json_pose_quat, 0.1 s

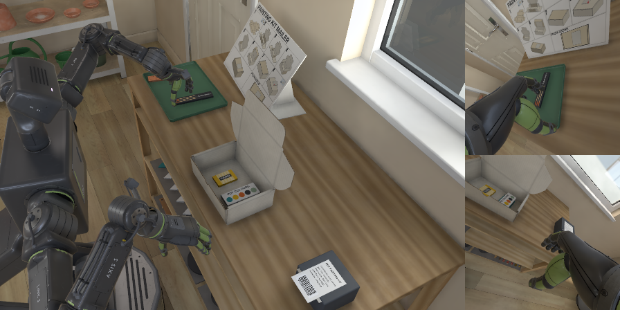R 340 -325 953, 0 0 -100, 100 8 0, 78, tips 15 1 124, 21 93 126, 4 93 126, -12 94 122, -27 93 108. L 446 321 909, 0 -1 -100, -68 -73 0, 79, tips 15 0 124, 24 -93 125, 6 -94 125, -10 -40 66, -22 -39 60. Base. Camera 290 -902 1843, 20 68 -71, 97 -26 2
{"right": {"position": [0.340, -0.325, 0.953], "rotation": [0.003, 0.677, 0.736, -0.001], "gripper": 0.078, "thumb": [0.015, 0.001, 0.124], "index": [0.021, 0.093, 0.126], "middle": [0.004, 0.093, 0.126], "ring": [-0.012, 0.094, 0.122], "little": [-0.027, 0.093, 0.108]}, "left": {"position": [0.446, 0.321, 0.909], "rotation": [0.003, 0.931, -0.364, 0.004], "gripper": 0.079, "thumb": [0.015, 0.000, 0.124], "index": [0.024, -0.093, 0.125], "middle": [0.006, -0.094, 0.125], "ring": [-0.010, -0.040, 0.066], "little": [-0.022, -0.039, 0.060]}, "base": [0.000, 0.000, 0.000]}

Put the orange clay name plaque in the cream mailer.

{"right": {"ring": [-0.012, 0.093, 0.122], "little": [-0.027, 0.095, 0.108]}, "left": {"position": [0.435, 0.384, 0.906], "rotation": [0.002, 0.960, -0.282, 0.001], "little": [-0.021, -0.039, 0.060]}}
